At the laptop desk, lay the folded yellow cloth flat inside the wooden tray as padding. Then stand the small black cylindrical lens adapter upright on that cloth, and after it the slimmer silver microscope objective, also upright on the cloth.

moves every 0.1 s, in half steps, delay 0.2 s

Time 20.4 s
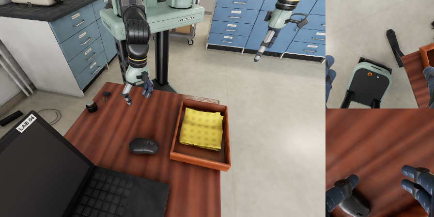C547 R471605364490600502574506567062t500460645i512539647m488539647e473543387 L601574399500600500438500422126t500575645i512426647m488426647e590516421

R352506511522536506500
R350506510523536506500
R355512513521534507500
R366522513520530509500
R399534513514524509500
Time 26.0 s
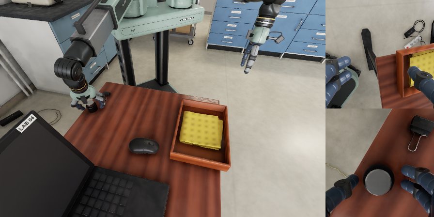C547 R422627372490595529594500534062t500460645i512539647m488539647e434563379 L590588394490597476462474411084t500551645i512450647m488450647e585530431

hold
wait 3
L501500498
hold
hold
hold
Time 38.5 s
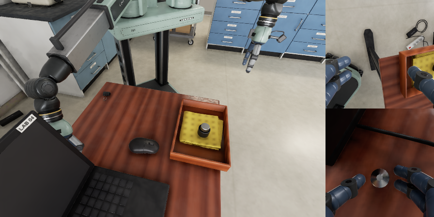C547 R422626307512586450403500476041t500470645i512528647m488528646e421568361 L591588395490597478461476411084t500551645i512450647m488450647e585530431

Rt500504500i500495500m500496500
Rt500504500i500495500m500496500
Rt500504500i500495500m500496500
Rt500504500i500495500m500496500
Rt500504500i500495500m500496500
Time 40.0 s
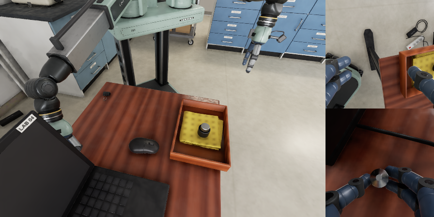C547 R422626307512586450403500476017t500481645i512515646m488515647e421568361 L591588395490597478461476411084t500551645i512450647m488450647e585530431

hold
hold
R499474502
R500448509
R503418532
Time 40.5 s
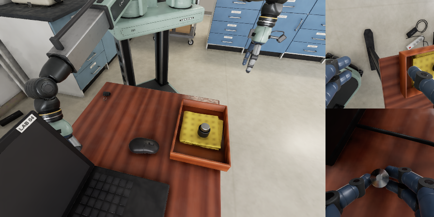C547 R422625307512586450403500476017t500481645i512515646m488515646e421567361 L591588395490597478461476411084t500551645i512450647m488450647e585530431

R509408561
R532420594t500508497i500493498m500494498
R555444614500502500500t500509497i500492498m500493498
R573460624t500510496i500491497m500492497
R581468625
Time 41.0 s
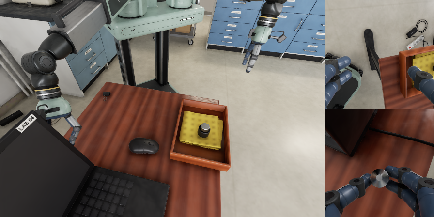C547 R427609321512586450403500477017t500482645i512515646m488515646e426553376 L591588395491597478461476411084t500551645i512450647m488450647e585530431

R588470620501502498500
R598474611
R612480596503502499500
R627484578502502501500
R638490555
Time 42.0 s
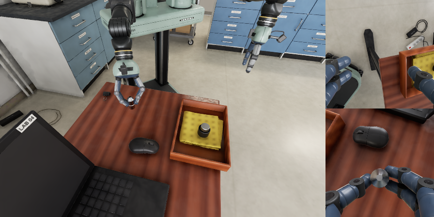C547 R479603355509586450402500481016t500482645i512515646m488515646e469547410 L591588395491597478461476411084t500551645i512450647m488450647e585530431

R653504502
R651506501498502499500
R651504501499502497500
R651506501501504498500
R653506502
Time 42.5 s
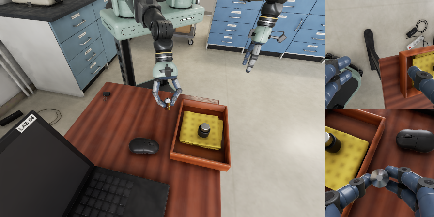C547 R509604355508586450402499482016t500482645i512515646m488515646e491548409 L591588395491597478461476411084t500551645i512450647m488450647e585530431

R647510502500502500500
R624526502
R594544502
R556556502499500497500
R525556503i500490496m500493498
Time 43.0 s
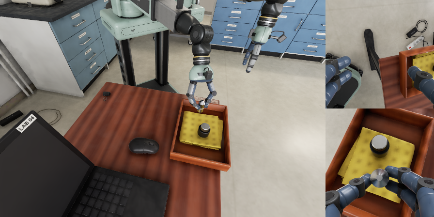C547 R540608355507586450401499485016t500482645i512515646m488515646e519551406 L591588395490597478461476411084t500551645i512450647m488450647e585530431

R505538503
R501516503500500500500
R500502500
hold
hold
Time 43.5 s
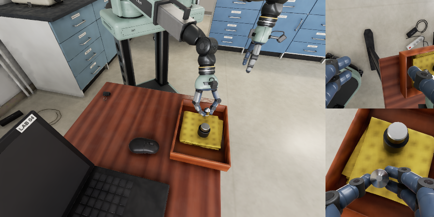C547 R546617355508586449401500485016t500482645i512515646m488515646e526559406 L591588395490597478462476411084t500551645i512450647m488450647e585530431

hold
hold
R497498501
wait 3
R500504500
R500508500
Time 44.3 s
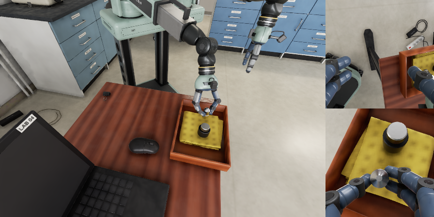C547 R545617355508586449401500485016t500482645i512515646m488515646e526559406 L591588395490597478461476411084t500551645i512450647m488450647e585530431

R500510500
R500508500t500507498i500493497m500495498
Rt500502499i500497499m500498499
Rt500499500i500501500m500501500
Rt500497500i500503500m500503500
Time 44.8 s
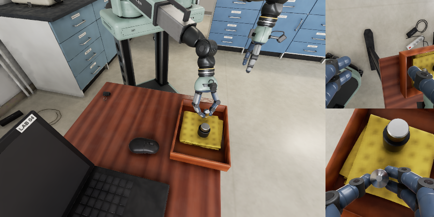C547 R545619355508586449401500485016t500481645i512515646m488515646e526561405 L591588395490597478462476411084t500551645i512450647m488450647e585530431

Rt500495500i500505500m500505500
Rt500492500i500510500m500511500
Rt500495500i500508500m500508500
Rt500498500
Ri500502500
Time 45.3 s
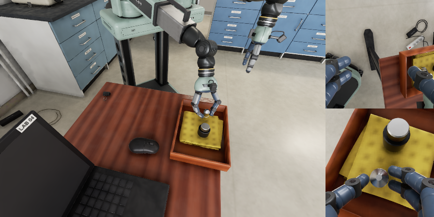C547 R545619355508586449401500485033t500473645i512523646m488524646e526561405 L591588395490597478462476411084t500551645i512450647m488450647e585530431

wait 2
R498478504t500496500i500504500m500504500
R497454505
R498428510
R495414515498500499500t500495500i500505500m500506500
R488402525494500499500t500486500i500514500m500515500
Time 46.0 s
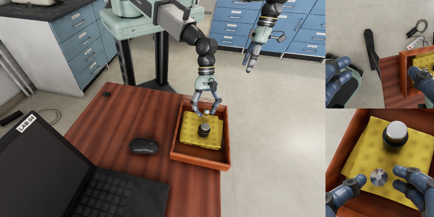C547 R545614356508586449401500485041t500470645i512528646m488528647e525556406 L591588395490597478462476411084t500551645i512450647m488450647e585530431

R481396537490500498500
R474396547487500499500m500510500
R470400550486500498500
R473418540487500499500i500502500
R479440530489500499500
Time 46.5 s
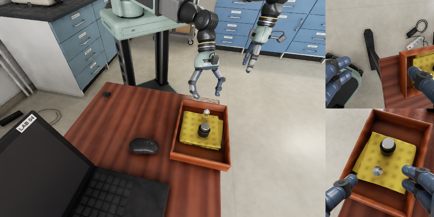C547 R542593363509583444401500485068t500457646i512541646m488542647e519540418 L591588395490597478462476411084t500551645i512450647m488450647e585530431

R489466515
R497484507
hold
hold
hold
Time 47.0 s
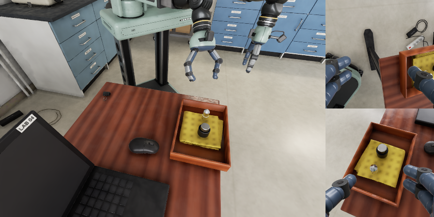C547 R538583368509579439401500484069t500456645i512542646m488543647e516535424 L591588395490597478462476411084t500551645i512450647m488450647e585530431

hold
hold
hold
hold
hold
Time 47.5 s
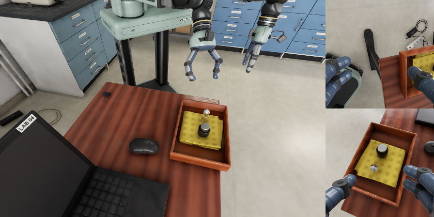C547 R538583368509579439401500485069t500456645i512543646m488543647e516535424 L591588395490597478462476411084t500551645i512450647m488450647e585530431

hold
hold
hold
hold
hold
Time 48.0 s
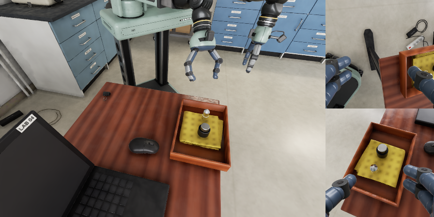C547 R538583368509579439401500485069t500456645i512543646m488543647e516535424 L591588395490597478462476411084t500551645i512450647m488450647e585530431

done
